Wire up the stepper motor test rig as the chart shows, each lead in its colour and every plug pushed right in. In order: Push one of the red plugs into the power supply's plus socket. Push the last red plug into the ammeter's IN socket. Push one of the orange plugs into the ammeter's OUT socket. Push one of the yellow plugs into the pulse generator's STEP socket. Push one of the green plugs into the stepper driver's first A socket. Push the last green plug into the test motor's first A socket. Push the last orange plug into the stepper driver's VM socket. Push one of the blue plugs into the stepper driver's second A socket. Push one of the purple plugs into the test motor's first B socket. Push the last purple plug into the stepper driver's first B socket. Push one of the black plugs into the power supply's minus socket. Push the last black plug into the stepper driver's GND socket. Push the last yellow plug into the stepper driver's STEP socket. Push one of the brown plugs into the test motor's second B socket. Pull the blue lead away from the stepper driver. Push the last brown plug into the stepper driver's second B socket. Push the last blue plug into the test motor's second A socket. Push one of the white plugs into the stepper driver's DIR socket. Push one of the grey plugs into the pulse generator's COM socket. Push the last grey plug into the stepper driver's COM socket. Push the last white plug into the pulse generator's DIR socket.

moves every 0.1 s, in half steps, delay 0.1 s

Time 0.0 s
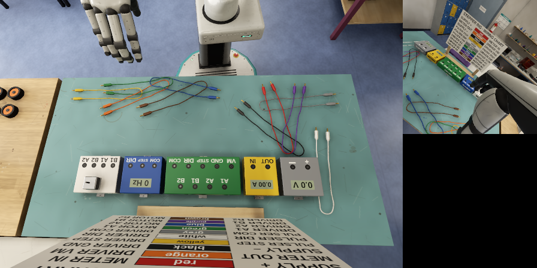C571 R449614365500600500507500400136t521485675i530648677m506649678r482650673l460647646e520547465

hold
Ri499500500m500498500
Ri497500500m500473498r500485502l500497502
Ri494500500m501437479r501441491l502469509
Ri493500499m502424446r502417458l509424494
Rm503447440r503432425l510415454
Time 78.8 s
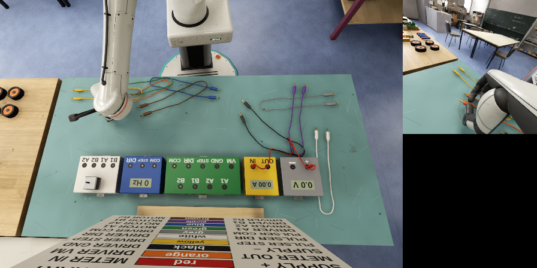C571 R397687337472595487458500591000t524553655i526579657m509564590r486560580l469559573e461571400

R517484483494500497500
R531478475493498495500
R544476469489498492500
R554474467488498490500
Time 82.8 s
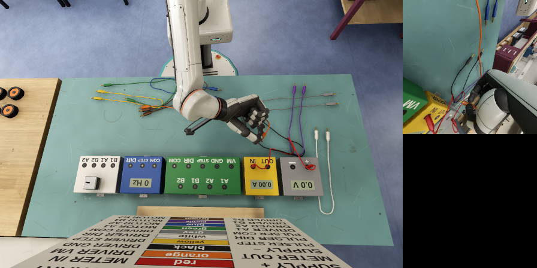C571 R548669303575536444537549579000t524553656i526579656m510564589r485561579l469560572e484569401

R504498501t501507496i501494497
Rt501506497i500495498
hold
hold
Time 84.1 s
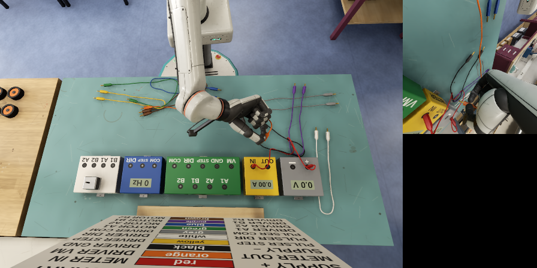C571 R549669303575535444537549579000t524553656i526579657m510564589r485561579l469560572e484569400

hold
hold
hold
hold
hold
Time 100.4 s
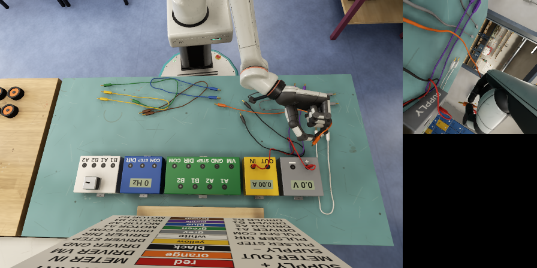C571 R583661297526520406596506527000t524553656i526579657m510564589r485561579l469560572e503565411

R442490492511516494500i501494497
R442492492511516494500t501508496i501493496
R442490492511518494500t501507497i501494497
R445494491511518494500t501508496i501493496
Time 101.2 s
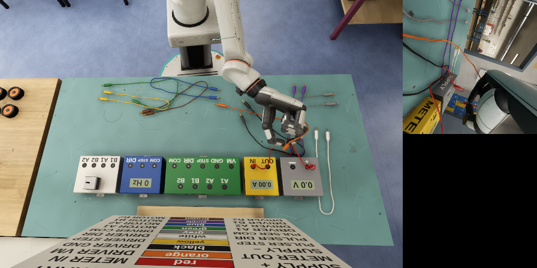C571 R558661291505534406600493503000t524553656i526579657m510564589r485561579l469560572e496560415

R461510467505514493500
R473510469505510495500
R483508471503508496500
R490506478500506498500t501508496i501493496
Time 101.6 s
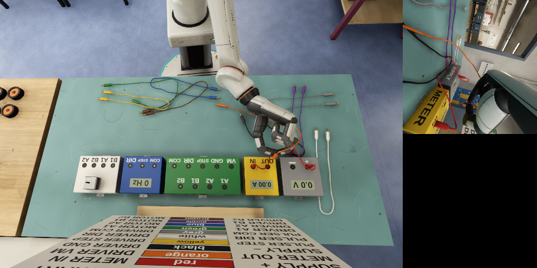C571 R552664283499538408599489494000t524553656i526579657m510564589r485561579l469560572e496563410

R494504487t501507497i501494497
R497500495500502500500
hold
hold
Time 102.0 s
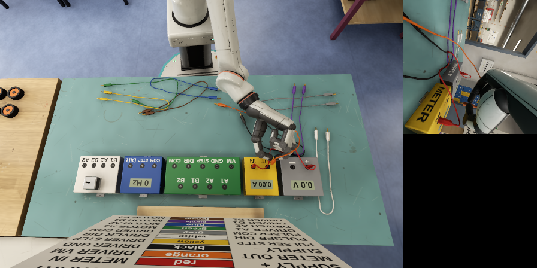C571 R551665281497538408599489493000t524553656i526579657m510564589r485561579l469560572e496564409

R498500500
R498502498
R496506497502500500500
R496508499506500501500
R496510499506500501500
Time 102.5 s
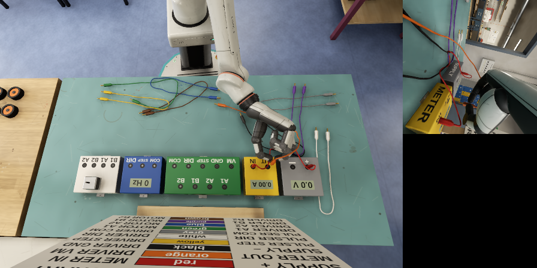C571 R551666280497540408599489492000t524553656i526579657m510564589r485561579l469560572e496565408

R496508497506500501500
R496508497506500499500
R496506497506500499500
R496510499506500501500
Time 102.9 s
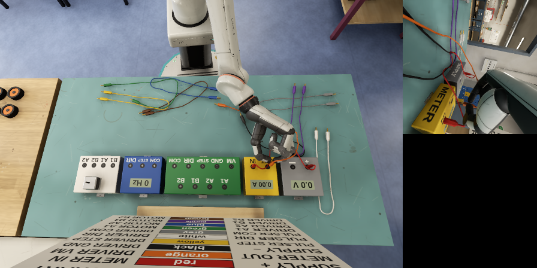C571 R550669280497544410599490492000t524553656i526579657m510564589r485561579l469560572e496565407

R498510500504500501500
R500510502502500500500
R500508502
R498506502
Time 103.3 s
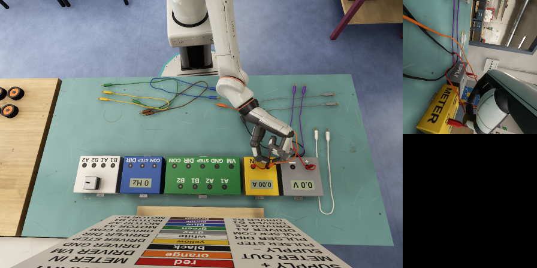C571 R550672279497546411599491492000t524553656i526579657m510564589r485561579l469560572e496566406

R498504502
hold
R498498502
hold
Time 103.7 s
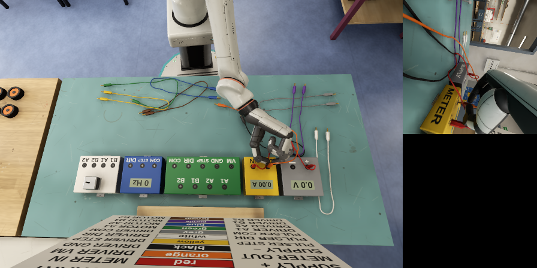C571 R550673279497546411599491492000t524553656i526579657m510564589r485561579l469560572e497567405

hold
hold
hold
hold
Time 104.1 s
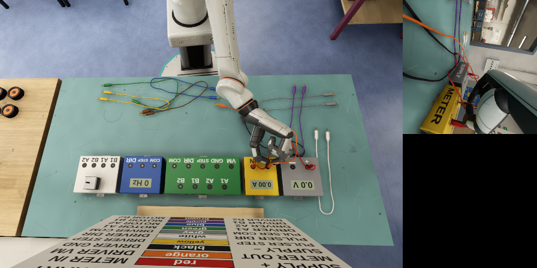C571 R550673279497546411599491492000t524553656i526579657m510564589r485561579l469560572e497567405

hold
hold
hold
hold
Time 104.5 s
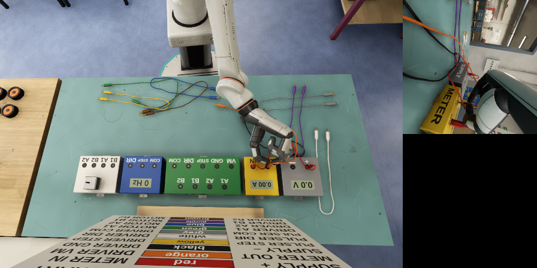C571 R550673279497546411599491492000t524553656i526579657m510564589r485561579l469560572e497567405

hold
hold
hold
R498500502
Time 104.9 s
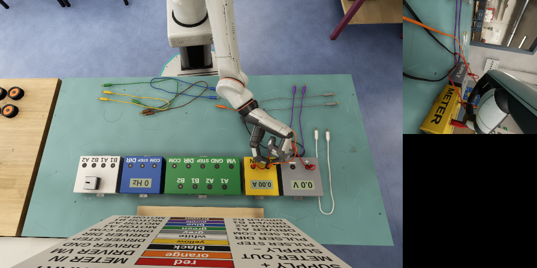C571 R550673279497546411599491492000t524553656i526579657m510564589r485561579l469560572e497567405

R498502502
R498502502
R498502502
R498502502
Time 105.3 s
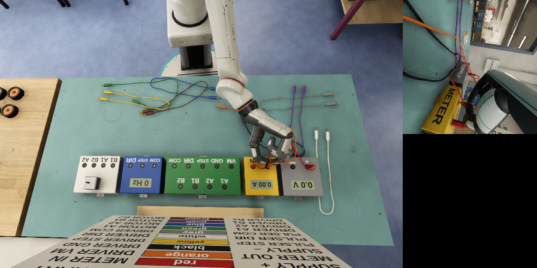C571 R550674279497546411599491492000t524553656i526579657m510564589r485561579l469560572e497567405

R498502502
R500502502
R500504502
R500506502
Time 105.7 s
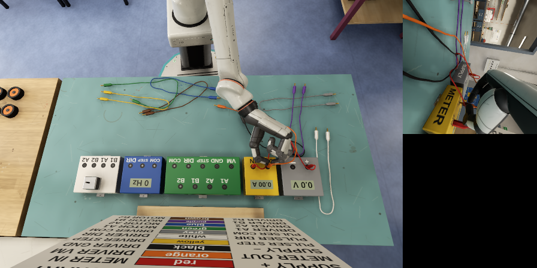C571 R550675279497546411599491492000t523553656i526579657m510564589r485561579l469560572e497567404

hold
R497504504t502508496i501493496
R497504504t503509495i502492495
R498504502t503510495i502491495
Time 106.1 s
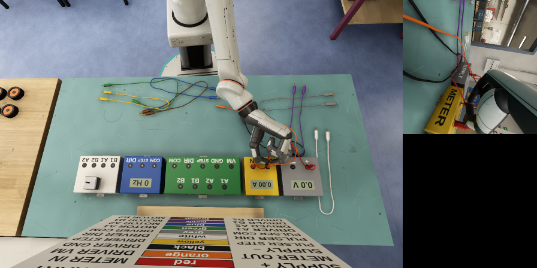C571 R550676279497546411599491492000t523553656i526579657m510564589r485561579l469560572e497568404

Rt503512494i502490494
Ri502489494
hold
hold
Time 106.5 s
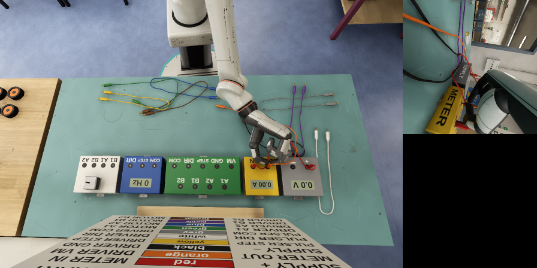C571 R550676279497546411599491492000t523553656i526579657m510564589r485561579l469560572e497568404

Rt502509495i501493496m500499504r500499502l501499502
Rt502502497i500499498m499499508r500497509l502497507
Rt501497499i499504500m499498515l502495509
Ri499505500r500498511l501498509
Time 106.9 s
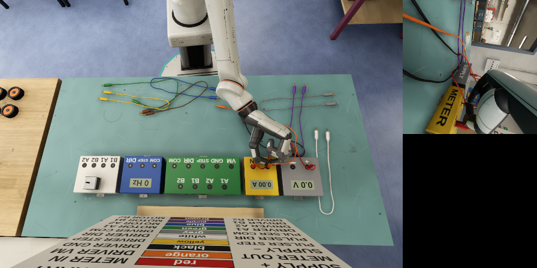C571 R550676279497547412599491492000t524553654i526580656m509562598r486558587l470556579e497568404

Rt500496500m500500507l500499505
Rt500499500m500501503r500500503
Rr500500501l500500502
Ri500499500l500500501
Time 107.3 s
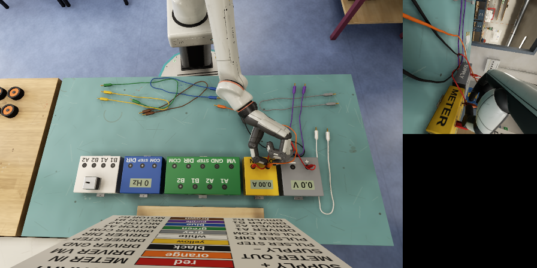C571 R550676279497546412599491492002t524550654i525584657m509562605r486557593l470555584e497568404

R500496502498502502500
R500496500495504503500
R500498498493506507500
R500498498490508509500
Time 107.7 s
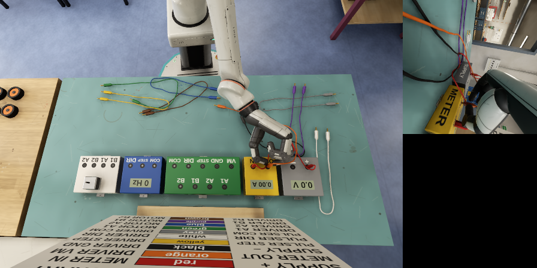C571 R550676279493544410599493489001t524550654i525584657m509562605r486557593l470555585e498568404

R502496498488508510500
R500496500488508510500
R500496500490508509500
R498496500495506505500
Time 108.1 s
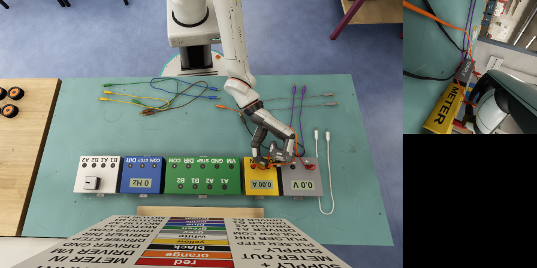C571 R550675278485536408599499483002t524550654i525584657m509562605r486557593l470555585e501569404

hold
hold
R500498502498500500500
Rt500504500i501494499
